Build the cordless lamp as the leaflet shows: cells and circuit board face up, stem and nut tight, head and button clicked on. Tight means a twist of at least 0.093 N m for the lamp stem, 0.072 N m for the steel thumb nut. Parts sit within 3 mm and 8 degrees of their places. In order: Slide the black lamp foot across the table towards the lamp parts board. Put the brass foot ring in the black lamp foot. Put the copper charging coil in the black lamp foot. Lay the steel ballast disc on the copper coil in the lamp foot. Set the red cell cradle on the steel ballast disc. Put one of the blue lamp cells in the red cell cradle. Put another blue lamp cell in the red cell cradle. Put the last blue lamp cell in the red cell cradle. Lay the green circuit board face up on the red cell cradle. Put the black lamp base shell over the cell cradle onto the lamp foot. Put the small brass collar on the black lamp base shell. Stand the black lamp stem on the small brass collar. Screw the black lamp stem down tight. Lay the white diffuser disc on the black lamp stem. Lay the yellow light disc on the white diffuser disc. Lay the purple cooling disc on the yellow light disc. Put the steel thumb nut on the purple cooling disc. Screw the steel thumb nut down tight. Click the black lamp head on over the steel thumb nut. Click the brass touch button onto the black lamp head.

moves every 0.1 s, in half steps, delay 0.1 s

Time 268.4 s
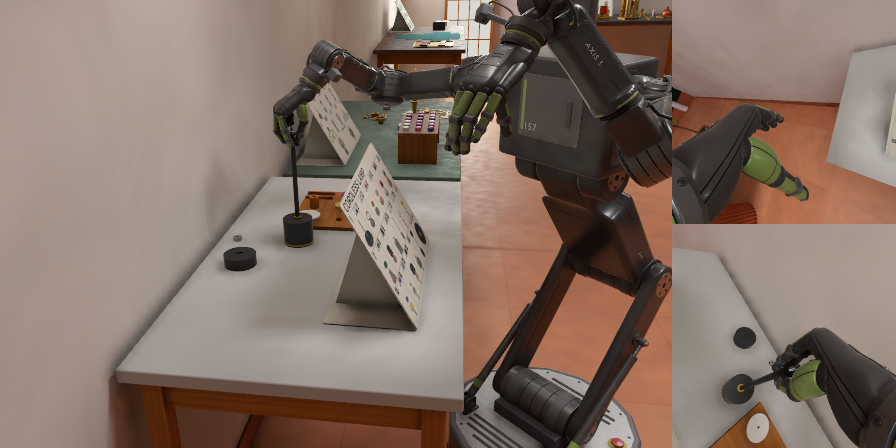C524 R467615631499600500403499474001t513536624i525553626m506552624r490540559l479539554e530598695 L551574486500600500582500558096t515512623i521394624m504394625r487393622l472396602e620583488

R503498497500550500500t503505499i499496499m500499500r500500499
R504496499502526499500t500499500i501500500m500501500r500499502l500499501
R506496501t500498500i500502500m500502500
Rt500496500i500505500m500504500r500500501
Rt501490500i501515500m500512500r500500502l500500502
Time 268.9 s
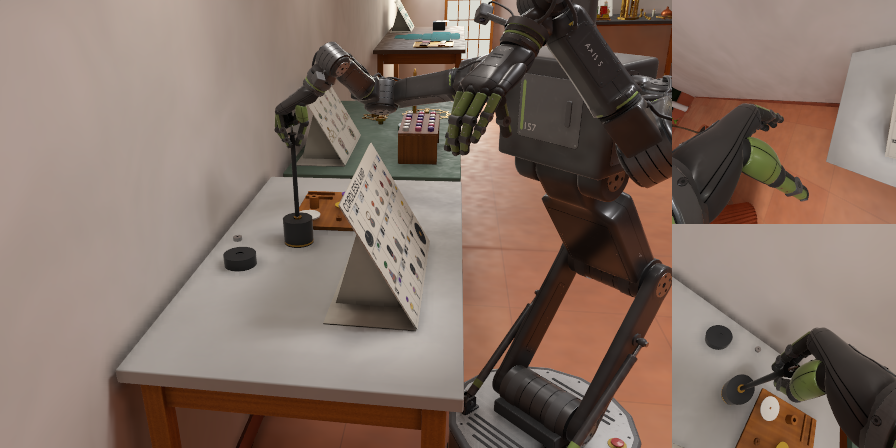C524 R467615631499600500401499513005t512534624i525553626m506554624r490540559l478539553e526601688 L551574486500600500582500558096t515512623i521394624m504394625r487393622l472396602e620583488

Rt502491500i499514499m500514500l501500503
R502496499t502496500i499509499m500509500l501500503
R503496500500488500500i499502500m500503501r500500502l500500504
R503498500500450500500r500500502
R504498502500414500500r500500502l500500502
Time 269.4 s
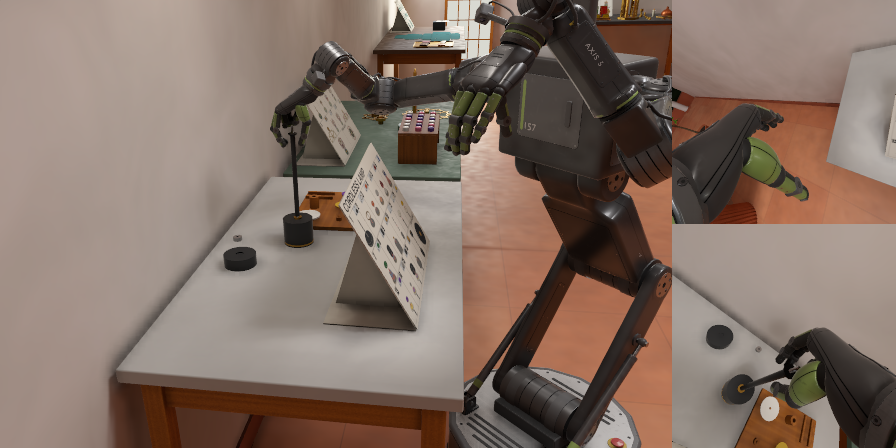C524 R467614630500600500400500510026t514526624i524568625m506567625r490540562l479539557e526600688 L551574486500600500582500558096t515512623i521394624m504394625r487393622l472396602e620583488

R503496503499398498500i499499500r500500502l500500501
R501496502499396498500r500500502
R502496499498396501500
R502496499498396501500r500500502
R502496499498396501500r500501501
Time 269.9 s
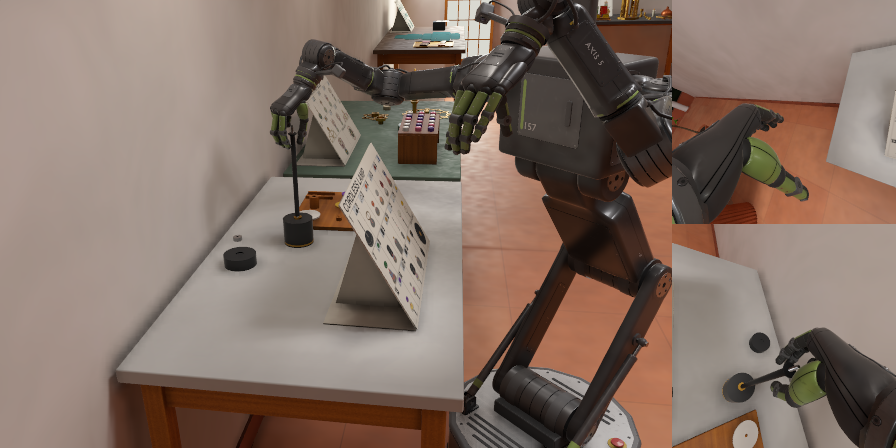C524 R467615631501600501429501430025t515527624i523566626m506567625r490540565l478539559e531597697 L551574486500600500582500558096t515512623i521394624m504394625r487393622l472396602e620583488

R502496499498396501500
R503498500498396501500
R504496499500408500500t500504500i500494500m500495500
R504496499500446500500
Rt500504500i500494500m500495500
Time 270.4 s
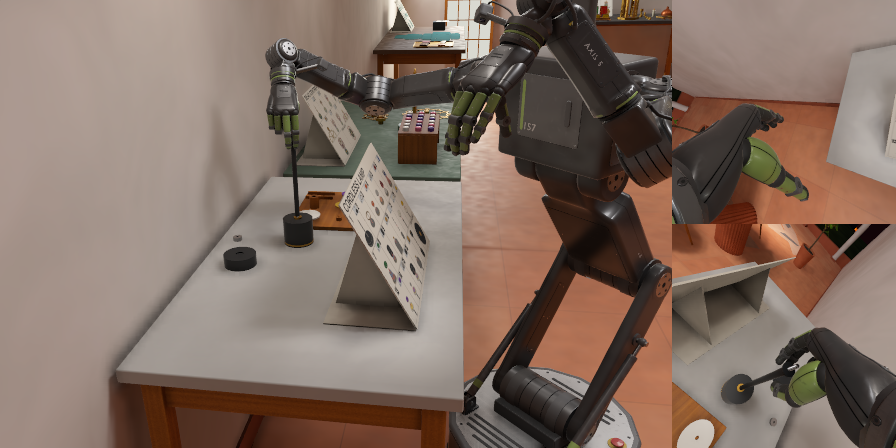C524 R467615631501600499513499401023t515528624i523565626m506566625r490540566l478539559e521598680 L551574486500600500582500558096t515512623i521394624m504394625r487393622l472396602e620583488

R504496502501498502500t500504500i500494500m500495500
R504496502i500494500m500495500
Rt500504501i500494500m500495500
Rt500504500i500493499m500495499
Rt500505500i500498499m500495500
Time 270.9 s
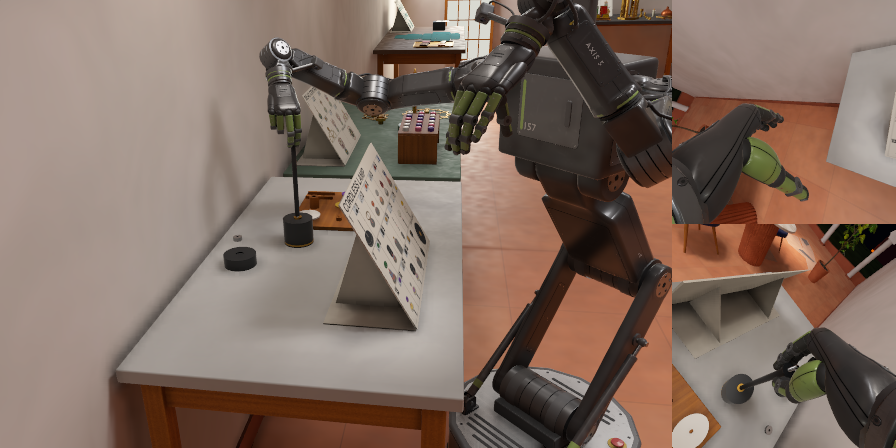C524 R467614631500600499521499402009t515533624i524556626m506557626r490540566l478539559e520598678 L551574486500600500582500558096t515512623i521394624m504394625r487393622l472396602e620583488

R503498500500508500500t500501499m500495500
R503500500500530500500t500503499i499497499m501500500
R503502500500554500500t501508497i499493498m500499498r500500499
R503502500500576500500t501512497i498492498m500498498r500500497l501500497
R503502500500592500500t502512497m499496498e542492574
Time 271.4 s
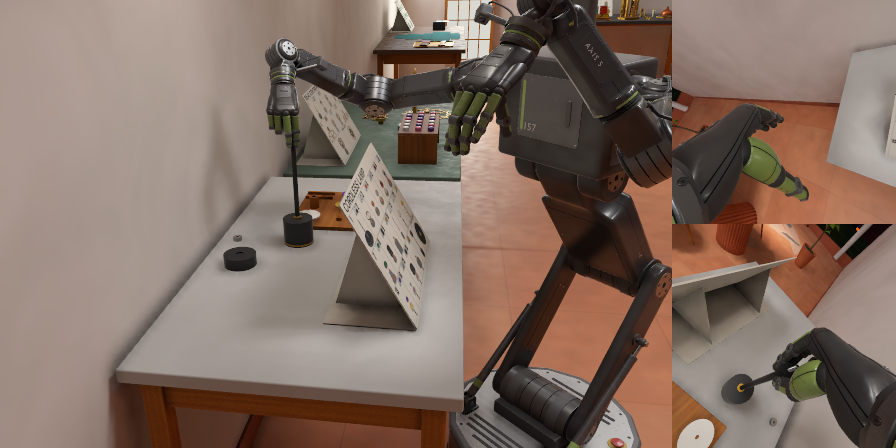C524 R467615631500600500500500400004t514535624i524554626m506554625r490540566l478539559e523599684 L551574486500600500582500558096t515512623i521394624m504394625r487393622l472396602e620583488

R503502500500598500500t503513496i498492497r500500497
R503502500500598500500t504513496m500495497r500500497l501501498
R502502499500600500500l501501498
R502500499501600502500t503513496m500496498r500500497l500501498
R503500497501598502500l500500498
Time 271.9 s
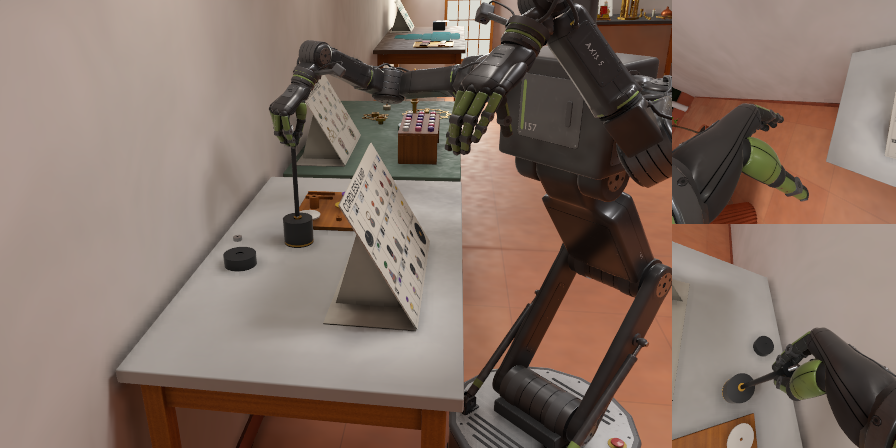C524 R467615631501600500423500436002t513537624i525553626m506553624r491540561l479540555e532596698 L551574486500600500582500558096t515512623i521394624m504394625r487393622l472396602e620583488

R503500497500594500500r499500497l500500498
R502500499500580500500
R502498499501562502500t504512496i498493497l500500499
R503496500503536500500t503505498i499499499m500501499r500500502l500500501
R503494500502502499500t503496500i500508500m500509501r500500504l501498503
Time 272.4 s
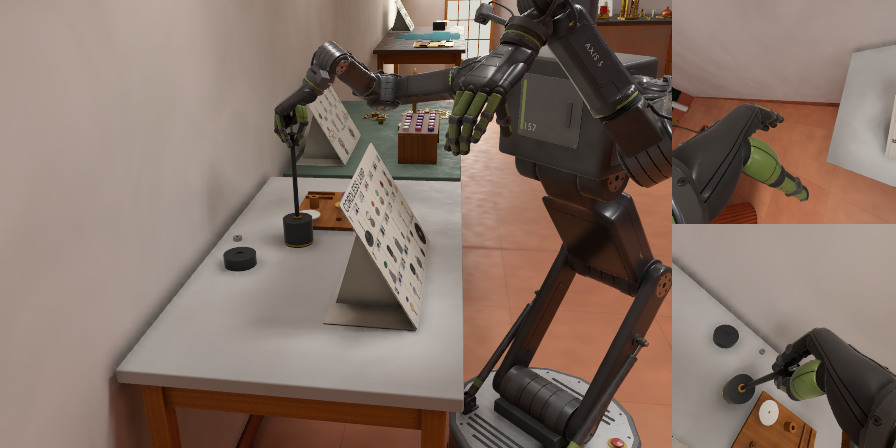C524 R467615631500600499400500507001t512537624i525553626m506553624r490540558l479540553e527599690 L551574486500600500582500558096t515512623i521394624m504394625r487393622l472396602e620583488

R503496500502452499500t502491501i499514501m500512501r500500507l500499505
R504496502500414500500t502490501i499512500m500511501r500500506l500500504
R503496503498398501500t501493500r500501503l500500503
R501496502498396501500t500497500i500501499m500502500r500500502
R502496499498396501500r500500501l501500502
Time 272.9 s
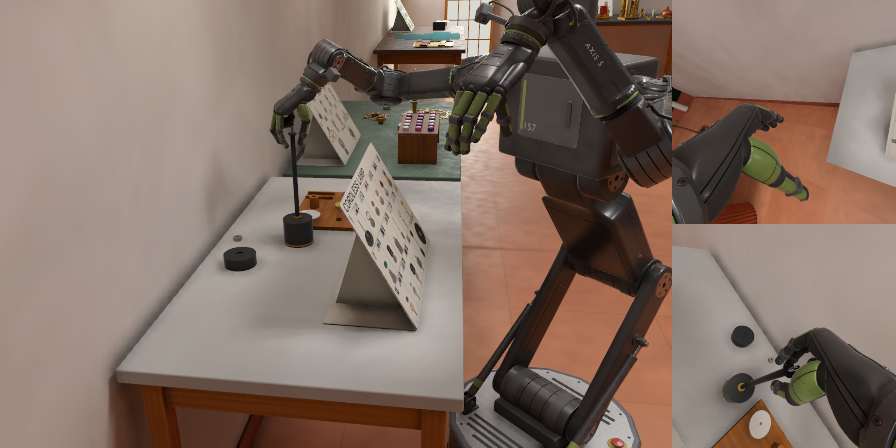C524 R467615631501600500408501462024t515527625i524567626m506566625r490540565l478539558e531596697 L551574486500600500582500558096t515512623i521394624m504394625r487393622l472396602e620583488

R502496499498396501500t500501500
R502498499498396501500t500501500l500500501
R502498499500396500500
R502498499500396500500
R503496497498408501500t500505500i500496500m500495500
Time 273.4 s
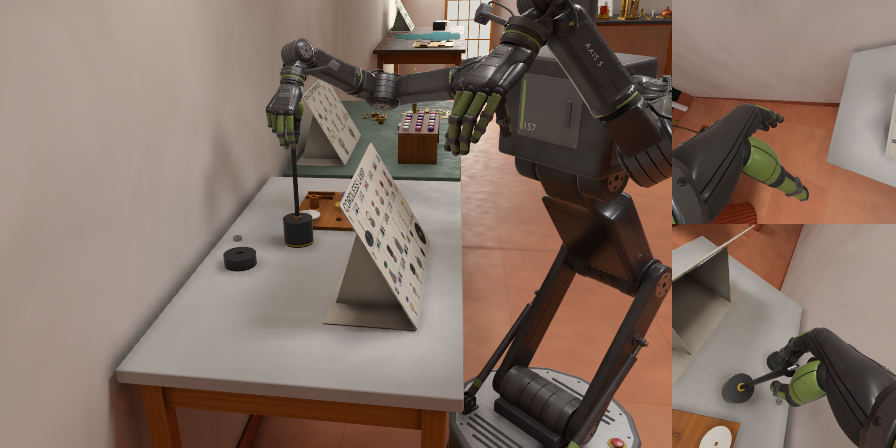C524 R467615631500600500478500402024t515527625i524566625m506567625r490540566l479539560e526599689 L551574486500600500582500558096t515512623i521394624m504394625r487393622l472396602e620583488

R506494498498446501500
R504496499501480502500t500505500i500496500m500495500
R504496502t500505500i500496500m500495500
Rt500505500i500496500m500495500
Rt500505500i500496500m500495500
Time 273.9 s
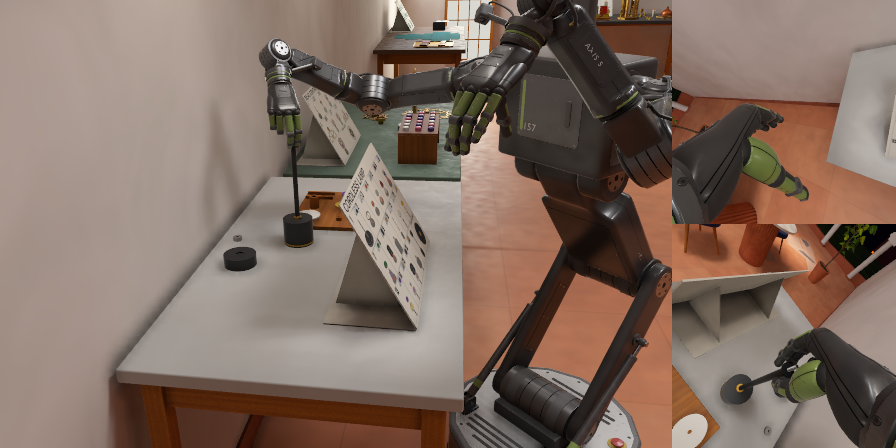C524 R467614631500600499522499402013t515533625i524561625m506561625r490540566l478539560e520597678 L551574486500600500582500558096t515512623i521394624m504394625r487393622l472396602e620583488

Rt500503500i499495500m500495500
Rt500500499i499495500m500495500
Ri499500500m500495500
Rt500506498i500499499m500499499
Rt501513497i499497499m500498498r500500498l501501498
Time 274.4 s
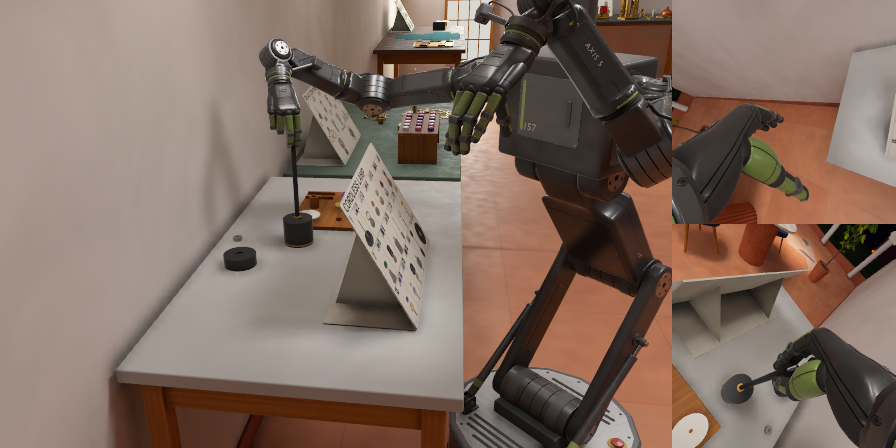C524 R467614631500600499522499402006t515534625i524556626m506554626r490540566l478539560e520597678 L551574486500600500582500558096t515512623i521394624m504394625r487393622l472396602e620583488

Rt501514497i499495499r500500497
R504498499500508500500t501510497i499495498l501501497
R504500499500530500500m500497498r500500497
R503502500500554500500i499494497r500500497l500500498
R503502500500578500500t502511497i499494498r500500497l500500498
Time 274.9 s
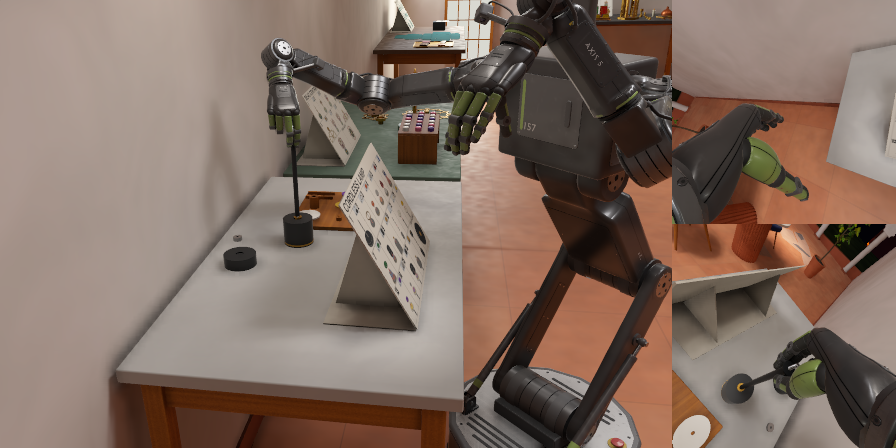C524 R467615631500600500512500401003t515538624i524557625m506554625r490540563l479540557e522598681 L551574486500600500582500558096t515512623i521394624m504394625r487393622l472396602e620583488

R503502497500594500500t503512496m500497498r500500497l500500498
R503502497500598500500t503513496i498493498m500496498r500500497l500501498
R503502497500598500500l500501498
R502502496500600500500r500501498l500501498
R502502496500600500500t504512496m500497499r500501498l500501498
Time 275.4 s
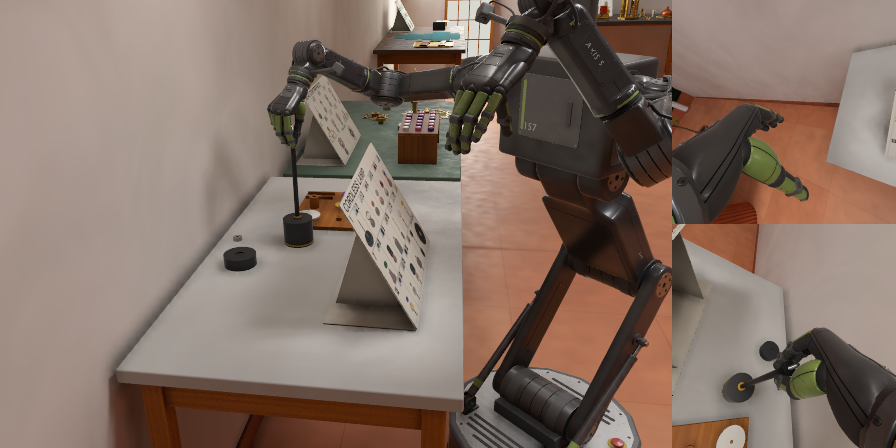C524 R467615631500600500436500423001t513539624i524557625m506553624r490540559l478541553e531597697 L551574486500600500582500558096t515512623i521394624m504394625r487393622l472396602e620583488

R502502496498600501500
R503502497500596503500
R503502497501580502500r499501499l500500499
R502502499502560499500t503508497i499495498m500498499r500501500
R502500499502536499500t501502500i500499500m500499500r500500501l500500501
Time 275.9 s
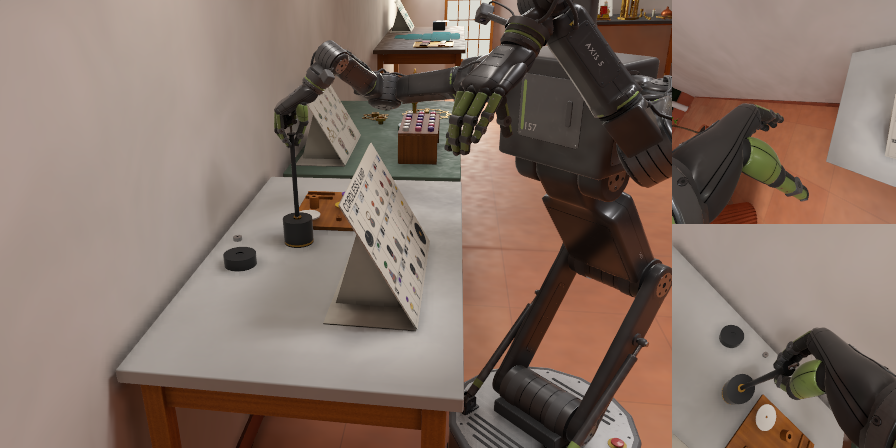C524 R467615631499600499400499497002t514539624i524557625m506553624r490541557l478542551e528599691 L551574486500600500582500558096t515512623i521394624m504394625r487393622l472396602e620583488

Rt500498500i500502500m500502500r500499501l500500501
R503500500500504500500t500497500i500504500m500504500
Rt500494500i500507500m500509500
Rt501490500i500509500m500514501r500500504l500500502
Rt502490500i500506500m500510501r500499504l501498505
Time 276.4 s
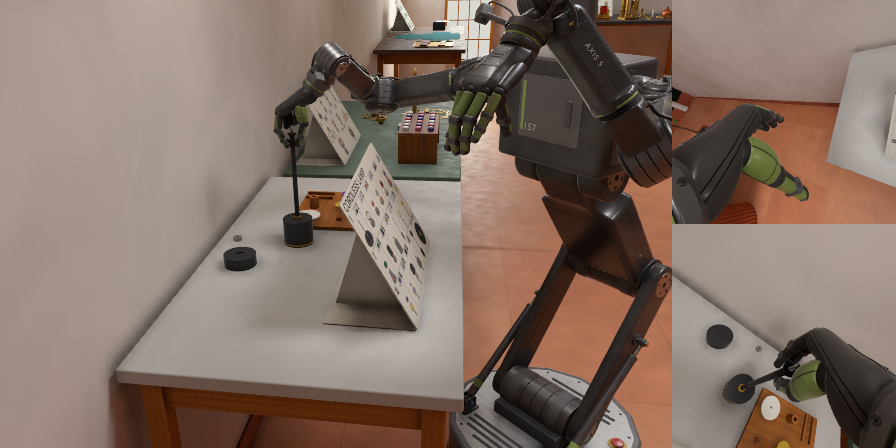C524 R467615631500600499401500513010t513534624i524561625m506557624r490541557l478542552e526601688 L551574486500600500582500558096t515512623i521394624m504394625r487393622l472396602e620583488

Rt502495500m500505501l501499503
Rt501500500r500501504l501498504
R503496500500470500500r500501504e512488524
R503496500500428500500l501499503
R504496502500402500500r500500502l500500502
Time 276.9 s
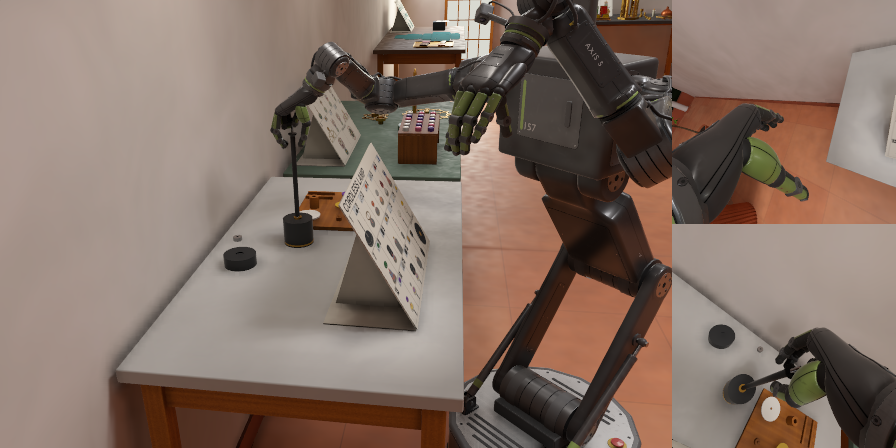C524 R467615630500600500400500505025t515527624i524567625m506567625r490541564l479539557e527600689 L551574486500600500582500558096t515512623i521394624m504394625r487393622l472396602e620583488

R504496502500396500500
R503494503498396501500
R501496502498396501500
R502496499498396501500
R503496497498396501500
